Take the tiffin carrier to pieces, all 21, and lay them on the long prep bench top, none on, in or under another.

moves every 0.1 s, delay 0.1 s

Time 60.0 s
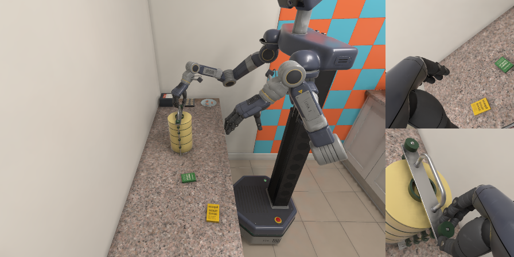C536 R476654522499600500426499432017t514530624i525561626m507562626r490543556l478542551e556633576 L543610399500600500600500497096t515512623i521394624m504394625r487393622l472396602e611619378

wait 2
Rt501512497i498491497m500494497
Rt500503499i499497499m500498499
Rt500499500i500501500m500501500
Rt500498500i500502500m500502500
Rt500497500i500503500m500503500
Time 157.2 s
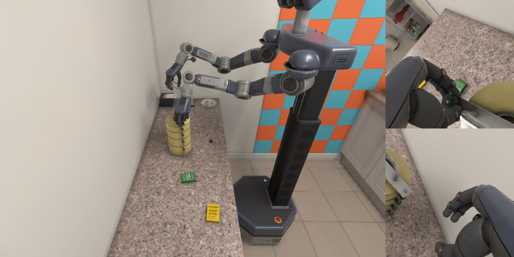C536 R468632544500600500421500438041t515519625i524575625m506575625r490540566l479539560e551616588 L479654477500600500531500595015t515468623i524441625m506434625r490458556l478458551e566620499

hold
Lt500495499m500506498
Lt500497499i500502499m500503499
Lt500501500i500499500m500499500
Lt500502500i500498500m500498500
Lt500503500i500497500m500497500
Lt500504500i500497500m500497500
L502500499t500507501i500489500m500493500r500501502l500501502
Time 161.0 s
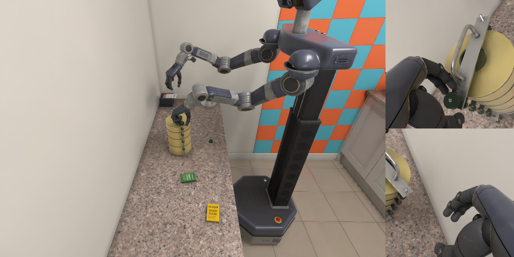C536 R468632544500600500421500438041t515519625i524575625m506575625r490540566l479539560e551616588 L481654476501600501591500458037t515479624i524427625m506426625r490459566l479461559e567633490

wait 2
L500499499500500501500t500496500i500504500m501504500
Lt500495500m500505500
Li500505500m500505500
Lt500496500i500505500m500505500
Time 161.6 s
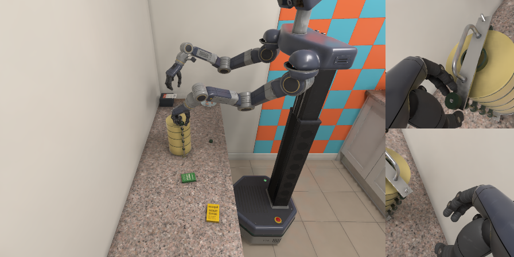C536 R468632544500600500421500438041t515519625i524575625m506575625r490540566l479539560e551616588 L480654476500600500591500458029t515475624i524431625m506431625r490459566l479461559e567633490

Lt500496500m500505500
Lt500496500i500505500m500505500
Lt500496500i500505500m500505500
Lt500501500i500505500m500505500
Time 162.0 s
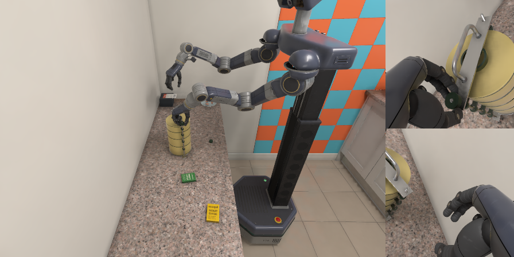C536 R468632544500600500421500438041t515519625i524575625m506575625r490540566l479539560e551616588 L480654476500600500591500458021t515472625i524436625m506436626r490459566l479461559e567633490

L501500499500498500500t500498499i499501499m500502499
L501500499500492500500t501492498i499502499m500503498r500500499l500500499e504498506
L502500499500485500500t501485496i499504498m500505497r500500497l501500497e508498508
L501499499500482500500t501484496i499505499m500506498e510499507
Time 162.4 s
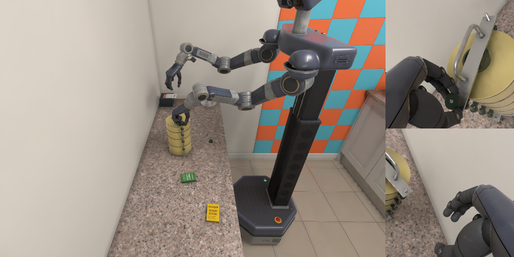C536 R468632544500600500421500438041t515519625i524575625m506575625r490540566l479539560e551616588 L480654476500600500595500469019t515471624i524437625m506437625r490459565l479461558e570633492

L501499499500481500500i499506498m500507497r500500497e509499507
L501499499500481500500t502488497i499505499m499506498r500500497l500500498
L500499499500481500500t502491498i499504499l500500498
L500499499500481500500r500500497l500500498
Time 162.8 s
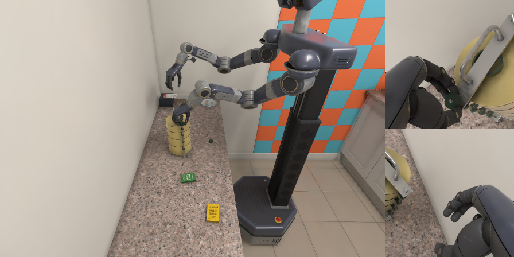C536 R468632544500600500421500438041t515519625i524575625m506575625r490540566l479539560e551616588 L480654476500600501600500498018t515471624i524438625m506437625r491460561l479460555e574633495

L501499499500481500500t501489497m500505498r500500497l500499498
L501499499500481500500t501489497i500503499l500499498
L501499499500482500500r499499498l500499498
L501499499500482500500r499499498l500499498
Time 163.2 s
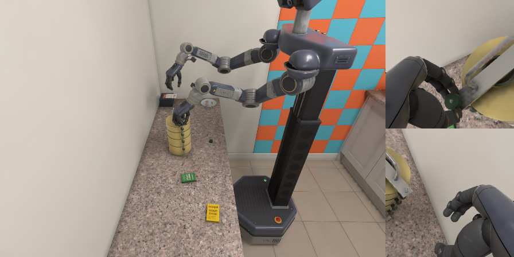C536 R468632544500600500421500438041t515519625i524575625m506575625r490540566l479539560e551616588 L480654476500600501597500524018t515471624i524438625m506437625r491460558l479460553e576632497

L501499499500481500500
L501499499500481500500e499492506
L501499499500481500500r500499499
L501499499500481500500
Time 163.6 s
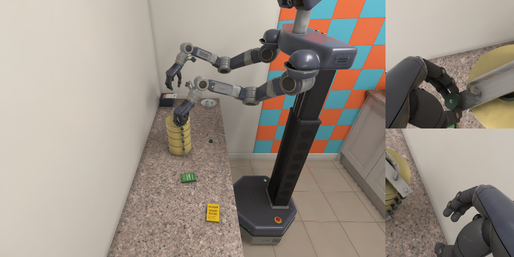C536 R468632544500600500421500438041t515519625i524575625m506575625r490540566l479539560e551616588 L480654476500600501586500550018t515471624i524438625m506437625r490459557l478459551e577630499

L501499499500481500500
L501499499500482500500
L501499499500482500500
L501499499500481500500
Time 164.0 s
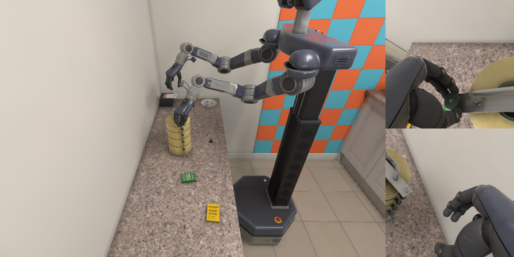C536 R468632544500600500421500438041t515519625i524575625m506575625r490540566l479539560e551616588 L480654476500600500566500575018t514471624i524438625m506437625r490458556l478459551e574627500

L501499498500481500500
L501500498500481500500
L501500499500481500500t503490497r500499499
L501500498500481500500
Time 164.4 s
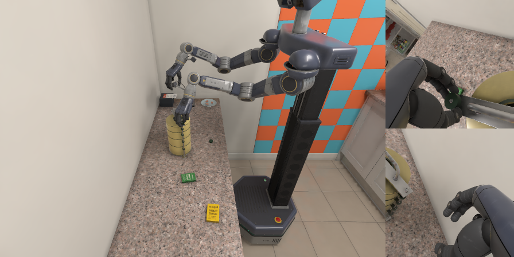C536 R468632544500600500421500438041t515519625i524575625m506575625r490540566l479539560e551616588 L480654476499600500541500591018t514471624i524438625m506437625r490458556l478459551e569623500

L501499498500483500500e485485499
L501499498500490500500e490489500
Lt502487497i499504499m500506498
Lt502489497i499503499m500505498
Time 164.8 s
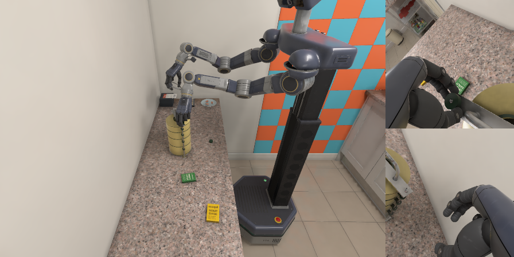C536 R468632544500600500421500438041t515519625i524575625m506575625r490540566l479539560e551616588 L480654476499600499526501597018t515471624i524438625m506437625r490457556l478459551e566619500

L501499499501500500500t502488497i499504499m500506498
Lt501492498i500502499m500504498
Lt501497500i500501500m500501500
Lt500501500i500499500m500499500
Lt500502500i500498500m500498500
L501500499t500503500i500496500m500497500
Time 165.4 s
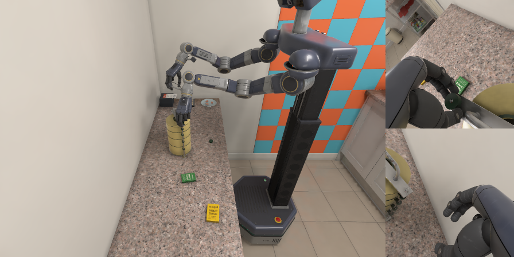C536 R468632544500600500421500438041t515519625i524575625m506575625r490540566l479539560e551616588 L480654476500600500526500597021t515473624i524437625m506436626r490457556l478459551e566619500

Lt500504500i500495500m500496500
Lt500506500i500492500m500492500r500502504l500500503
Lr500501503l500501503
Lr500502507l501502506
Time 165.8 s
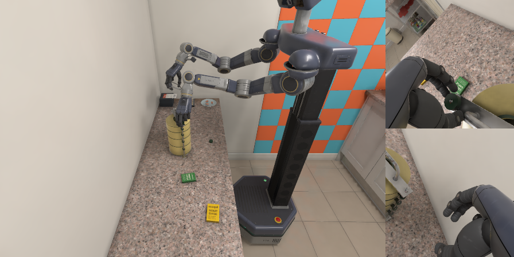C536 R468632544500600500421500438041t515519625i524575625m506575625r490540566l479539560e551616588 L480654476500600500526500597033t515478624i524430625m506430625r490459558l478459553e566619500

Lr500501504
L501499499500501500500l500500503
L501499499500508500500r500500502l500500502
L501500499500516500500r500500502l500500502
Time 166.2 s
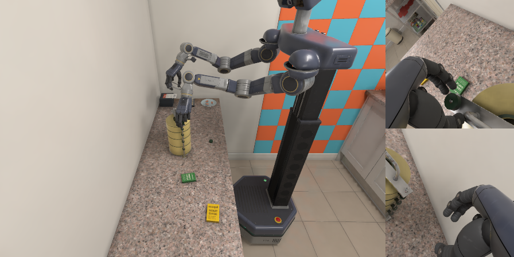C536 R468632544500600500421500438041t515519625i524575625m506575625r490540566l479539560e551616588 L480654476500600500526500597037t515479624i524428625m506427625r490460562l479461557e566619500

L502500499500526500500r500500502
L502499499500533500500r500500502
L502499499500535500500
L501499499500535501500e513511499
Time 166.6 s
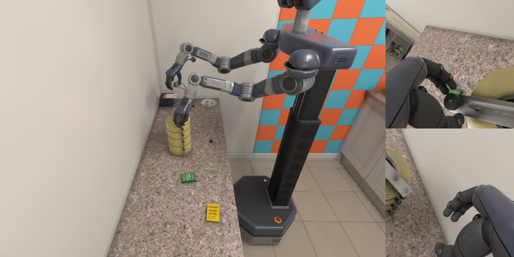C536 R468632544500600500421500438041t515519625i524575625m506575625r490540566l479539560e551616588 L480654476500600500565500576037t515480624i524428625m506427625r490460565l479461559e574627500

L501499498500534501500e508508499
L502499498500533500500
L501499499500531500500
L501500499500530500500
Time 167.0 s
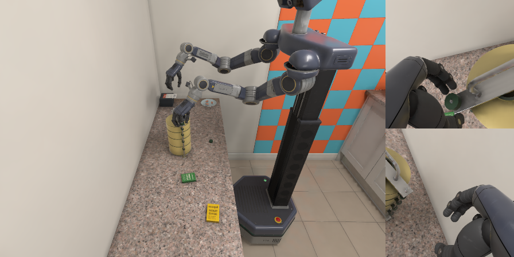C536 R468632544500600500421500438041t515519625i524575625m506575625r490540566l479539560e551616588 L480654476500600500594500534037t515480624i524428625m506427625r490460566l479461559e576630499

L502500498500529500500
L502500498500527501500
L501500498500526501500
L501499499500525500500e485497493
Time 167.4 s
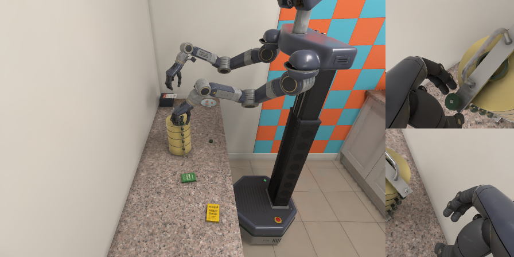C536 R468632544500600500421500438041t515519625i524575625m506575625r490540566l479539560e551616588 L480654476500600500600500496037t515480624i524428625m506427625r490460566l479461559e574632496

L501499500500524500500e484495493
L501499499501521500500e485496492
L502499498500512500500
L501499499500504500500
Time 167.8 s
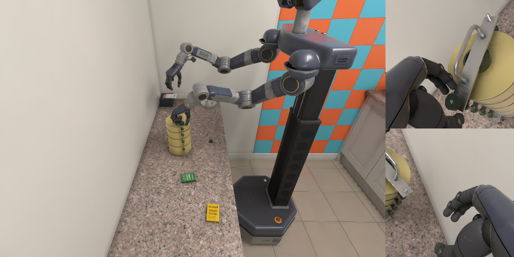C536 R468632544500600500421500438041t515519625i524575625m506575625r490540566l479539560e551616588 L480654476499600500591501459037t515480624i524428625m506427625r490460566l479461559e567631492

hold
Lt500496500i500503501m500504500
Lt500495500m500505500
Lt500495500i500504500m500505500
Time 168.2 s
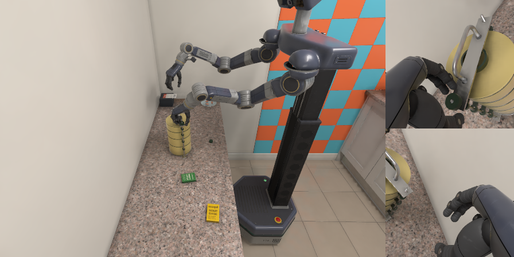C536 R468632544500600500421500438041t515519625i524575625m506575625r490540566l479539560e551616588 L480654476500600500591500458036t515479624i524428625m506428625r490460566l479461559e567631492

Lt500496500i500506500m500505500
Lt500496500i500506500m500505500
Lt500496500i500505500m500505500
Lt500501500i500506500m500505500
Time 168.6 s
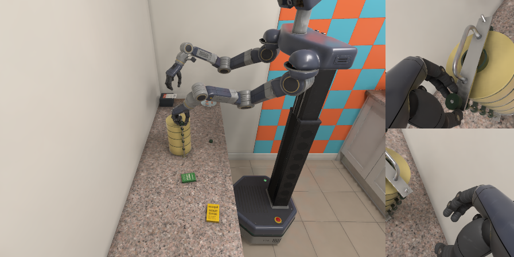C536 R468632544500600500421500438041t515519625i524575625m506575625r490540566l479539560e551616588 L480654476500600500591500458023t515473624i524435626m506436625r490460566l479461559e567631492

Lt500501500i500506500m500505500
L501500499500499500500t500497499i499502499m500501499
L502500499500492500500t501489498i499502498m500502498r500500499l500500499
L503500499500484500500t502484496i499504498m500504497r500500497l500500497
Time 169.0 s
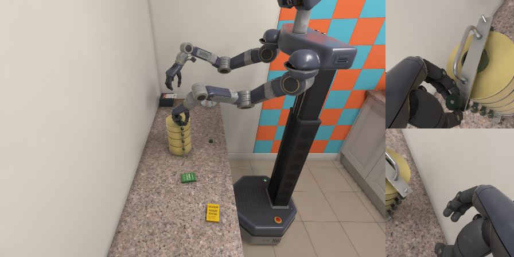C536 R468632544500600500421500438041t515519625i524575625m506575625r490540566l479539560e551616588 L480654476500600500591500459020t515474625i524439626m506439626r490460566l479461559e567631492

L502500499500481500500t502484496i499506498m499506498l501500497
L501499500500481500500i499507498m499507497r500500497
L501499500500481500500r500500497l501499498
L501499500500481500500l500500498e508497508
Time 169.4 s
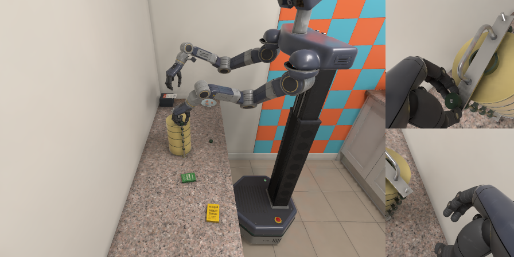C536 R468632544500600500421500438041t515519625i524575625m506575625r490540566l479539560e551616588 L480654476500600500599500488018t514471624i524438625m506438625r490460562l479460556e573632495

L501499500500481500500t503486496r500500497l500500498e507496508
L501500500500481500500l500500498e505496507
L501499500500481500500r500499497l500499498
L501499500500481500500
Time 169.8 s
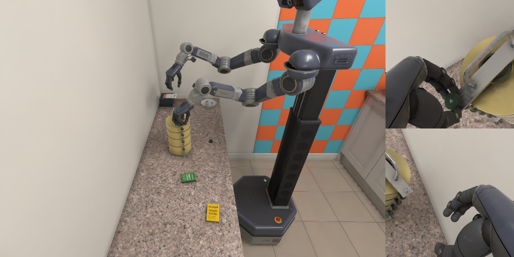C536 R468632544500600500421500438041t515519625i524575625m506575625r490540566l479539560e551616588 L480654476500600501598500517018t514471624i524438625m506438625r490460559l479460553e576630498

L500499500500481500500
L501499499500481500500r499499498l500499498
L501499499500481500500
L501499500500481500500
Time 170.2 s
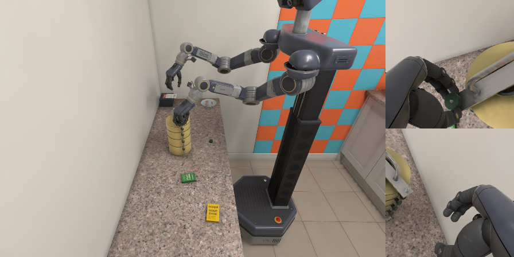C536 R468632544500600500421500438041t515519625i524575625m506575625r490540566l479539560e551616588 L480654476500600501591500542018t514471624i524438625m506438625r490459557l479459552e577629500

L501499499500481500500m500507498r500498499
L501499499500481500500
L501499500500481500500
L501500500500480500500e490488502
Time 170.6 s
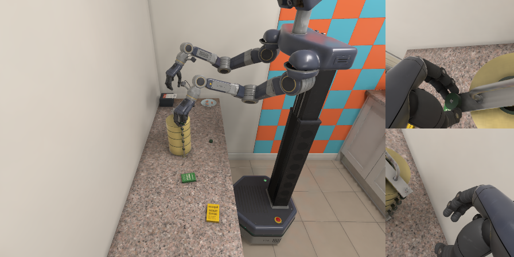C536 R468632544500600500421500438041t515519625i524575625m506575625r490540566l479539560e551616588 L480654476500600500572500569018t514471624i524438625m506438625r490457555l478458551e575627500

L501500500500480500500
L501500499500481500500
L501500499501481500500
L501500499501481499500
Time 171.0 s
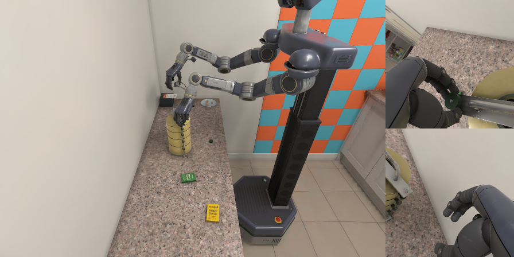C536 R468632544500600500421500438041t515519625i524575625m506575625r490540566l479539560e551616588 L480654476499600500548501588018t514471624i524438625m506438625r490457555l478458551e570622501

L501500499500481499500
L501500499500482500500
L501500499501489500500
hold
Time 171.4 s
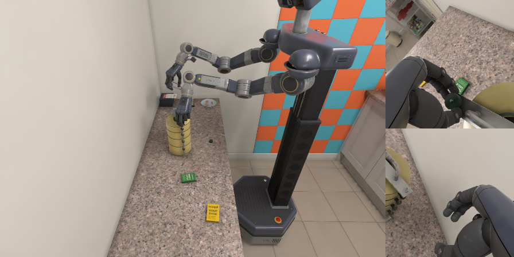C536 R468632544500600500421500438041t515519625i524575625m506575625r490540566l479539560e551616588 L480654476500600500523500597018t514471624i524438625m506438625r490457555l478458551e565618500

L502500499500500500500
Lt504491498i499505499m500505498
Lt503493499i499504499m500504499
Lt500498500i500502500m500501500
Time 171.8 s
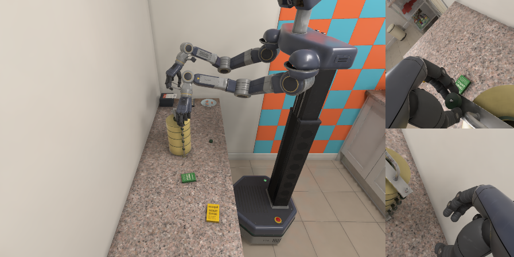C536 R468632544500600500421500438041t515519625i524575625m506575625r490540566l479539560e551616588 L480654476500600500522500598018t515471624i524438625m506438625r490457555l478458551e565618500

Lt499500500i500500499m500499500
Lt499502500i500498500m500498500
Lt499503500i500497500m500497500
L501500499t500504500i500496500m500496500
Lt500506500i500491500m500491500r500502504l500501504
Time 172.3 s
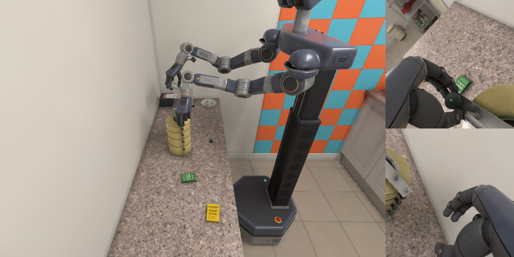C536 R468632544500600500421500438041t515519625i524575625m506575625r490540566l479539560e551616588 L480654476500600500522500598025t514475625i524434625m506434626r490457555l478458551e565618500

Li500493500l500501503
Lt501503500r500502507l501502506
Lr500500504l500500503
L501499499r500500502l500500503
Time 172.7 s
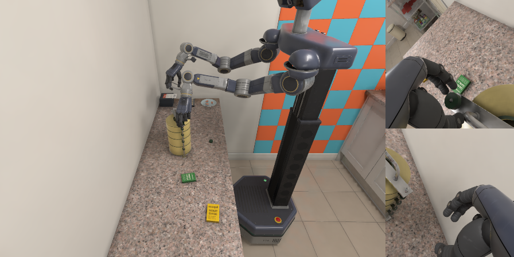C536 R468632544500600500421500438041t515519625i524575625m506575625r490540566l479539560e551616588 L480654476500600500522500598037t515479625i524427626m506427626r490459562l479460556e565618500

Li499500500r500500502l500500502
L501499499500501500500r500500502
L502499499500508500500r500500502
L502499499500516500500r500500502l500500501e512508504
L501499499501526500500e517512505
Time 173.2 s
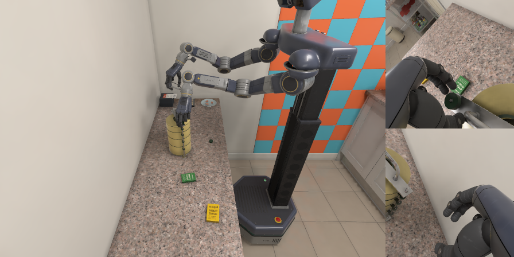C536 R468632544500600500421500438041t515519625i524575625m506575625r490540566l479539560e551616588 L480654476500600500530500595037t515479625i523427626m506426626r490459564l478460558e568620501

L501500499501534500500r500501501e520516502
L501499499500537501500l501501501e519515500
L502499498500536501500
L502500498500534501500
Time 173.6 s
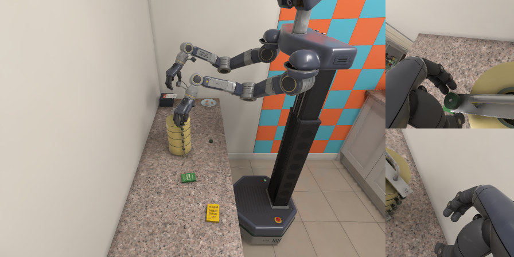C536 R468632544500600500421500438041t515519625i524575625m506575625r490540566l479539560e551616588 L480654476500600501568499573037t515479625i523427626m506426626r490460566l478460559e574625501

L501500499499533500500
L501499500499532500500
L501499499500531500500
L501500498501529500500e491502494
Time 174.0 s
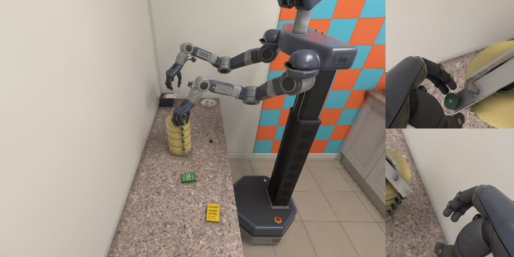C536 R468632544500600500421500438041t515519625i524575625m506575625r490540566l479539560e551616588 L480654476500600500597500524037t515479625i523427626m506426626r490460566l479461560e576630498

L501500498501528500500e489500494
L501500499500527501500e487500492
L501500499500525501500
L501500499500524500500
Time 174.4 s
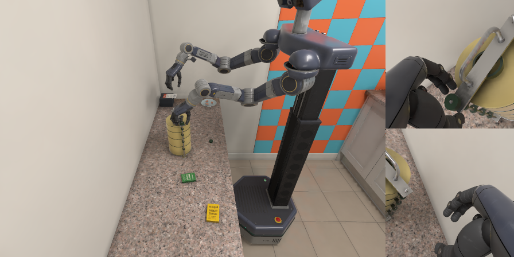C536 R468632544500600500421500438041t515519625i524575625m506575625r490540566l479539560e551616588 L480654476499600500598501482037t515479625i523427626m506426626r490460566l479461560e571631495

L501500499500522500500
L501499498500513500500
hold
hold
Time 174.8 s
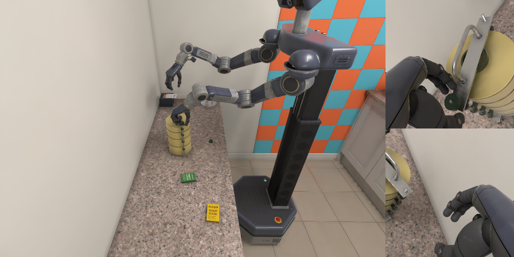C536 R468632544500600500421500438041t515519625i524575625m506575625r490540566l479539560e551616588 L480654476500600500591500458037t515479625i523427626m506426626r490460566l479461560e567630492

L502500500t500495500i500504500m500505500
Lt500494500i500505500m500506500
Li500505500m500506500
Lt500495500i500505500m500506500
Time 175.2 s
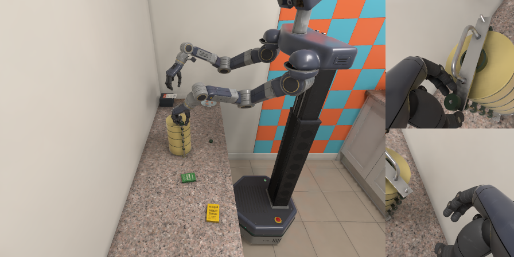C536 R468632544500600500421500438041t515519625i524575625m506575625r490540566l479539560e551616588 L480654476500600500591500458028t515475625i523431626m506431626r490460566l479461560e568631493

Lt500495500i500505500m500506500
Lt500498500i500506500m500506500
Lt500501500i500506500m500506500
Lt500498499i500501499m500502499
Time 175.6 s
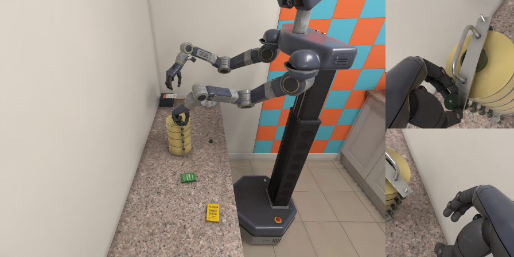C536 R468632544500600500421500438041t515519625i524575625m506575625r490540566l479539560e551616588 L480654476500600500591500458021t515473625i524437626m506437626r490460566l479461560e568630493

Lt500491498i500502499m500503498r500500499l500500499
Lt501485496i499504498m500504497r500500497l500500497
L502499499501499500500t501482495i499506498m500506497
L501499499501492500500t501484495m500507497r500500497l501500497
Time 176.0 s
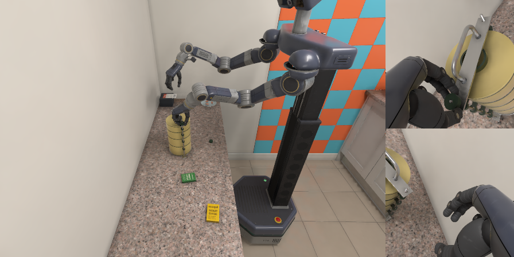C536 R468632544500600500421500438041t515519625i524575625m506575625r490540566l479539560e551616588 L480654476500600500591500458018t515471624i524438625m506438625r490460564l479461558e568631493

L500499499500484500500t502485496i499507498r500500497l501499497
L501499499500481500500e510498509
L501499499500481500500r500500497l500500498
L501499499500481500500r500499497l500500498
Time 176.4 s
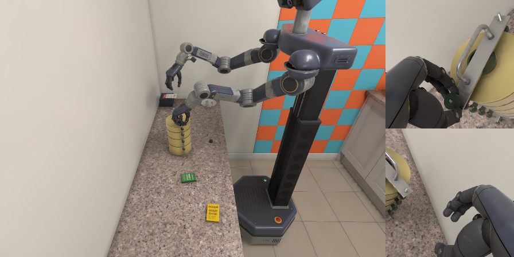C536 R468632544500600500421500438041t515519625i524575625m506575625r490540566l479539560e551616588 L480654476500600501599500484018t515471624i524438625m507438625r490460560l479460554e572630496

L501499499499481500500
L501499499499481500500
L501499500500481501500r500499498l500499499
L501499499500481501500
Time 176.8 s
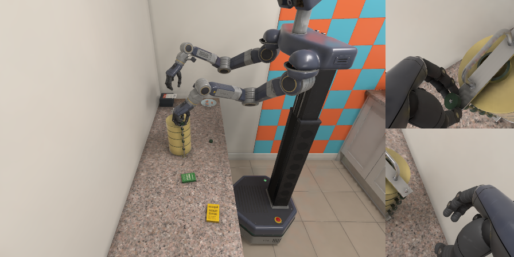C536 R468632544500600500421500438041t515519625i524575625m506575625r490540566l479539560e551616588 L480654476500600500599500514018t515471624i524438625m507438625r490459558l479460553e576630498

L501499499500481500500e502494506
L501499499500481500500t503485496r499499499l500499499e500492506
L501499499500481500500
L501499499500481500500
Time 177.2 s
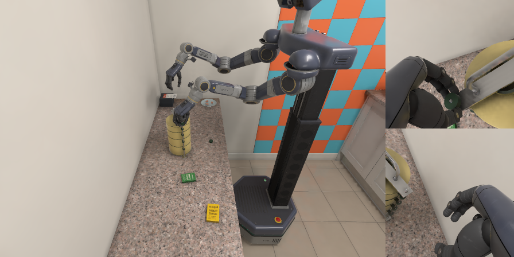C536 R468632544500600500421500438041t515519625i524575625m506575625r490540566l479539560e551616588 L480654476499600500591500542018t515471624i524438625m507438625r490458556l478459551e578628501

L501499499500481500500
L501499499500481500500
L501499499500481500500
L501499499500481500500
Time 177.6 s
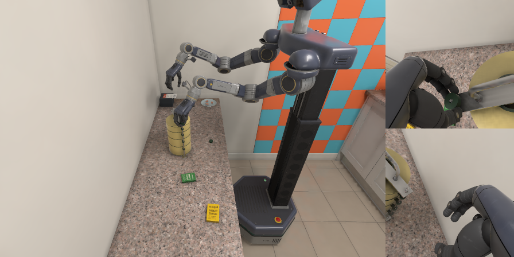C536 R468632544500600500421500438041t515519625i524575625m506575625r490540566l479539560e551616588 L480654476500600500575500566018t515471624i524438625m507438625r490458556l478459551e576626501

L501499499501480500500
L501499499501480500500
L501499499500481500500
L502499500500481500500e487488500
